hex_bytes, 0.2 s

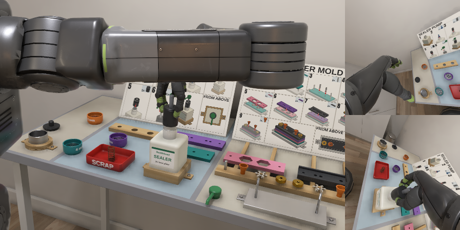R 11 327 879, -1 100 0, -64 -1 77, 33, tips 15 22 124, 24 69 125, 6 71 125, -10 43 56, -22 41 51. L -313 45 1026, 0 100 0, -2 0 -100, 96, tips 15 12 123, 21 -106 124, 4 -106 125, -13 -107 122, -28 -104 102. Camera 516, 2 36 93, 100 -5 0

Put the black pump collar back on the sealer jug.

8008008007FE8039C4D068008008008008008007FF7F3800800800800800800800801800800800800800000800800800800800800800800800800800800800800800
